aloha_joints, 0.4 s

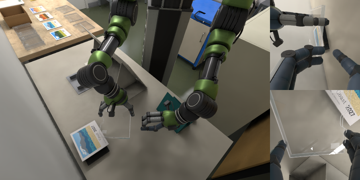R joints 13 2 84 38 -95 76, 468 -242 100, 2 -3 -100, 2 -100 3, 121, tips 0 -69 146, 12 68 147, -12 69 147. L joints -21 17 54 33 -59 -83, 522 -135 125, 4 -95 -32, 5 32 -95, 21, tips 0 47 146, 12 9 131, -12 9 132. Torso joints 836. Base. Camera 778 -173 654, -63 1 -78, -4 100 5
[-0.370, 0.300, 0.937, 0.571, -1.030, -1.441, 0.16, 0.000, 0.047, 0.146, 0.012, 0.009, 0.131, -0.012, 0.009, 0.132, 0.221, 0.043, 1.466, 0.656, -1.658, 1.332, 0.96, 0.000, -0.069, 0.146, 0.012, 0.068, 0.147, -0.012, 0.069, 0.147, 0.836, 0.000, 0.000, 0.000]

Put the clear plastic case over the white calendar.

[-0.370, 0.300, 0.937, 0.572, -1.030, -1.442, 0.17, 0.000, 0.047, 0.145, 0.012, 0.010, 0.131, -0.012, 0.010, 0.131, 0.202, 0.047, 1.468, 0.660, -1.656, 1.355, 0.84, 0.000, -0.059, 0.149, 0.012, 0.059, 0.149, -0.012, 0.060, 0.150, 0.836, 0.000, 0.000, 0.000]
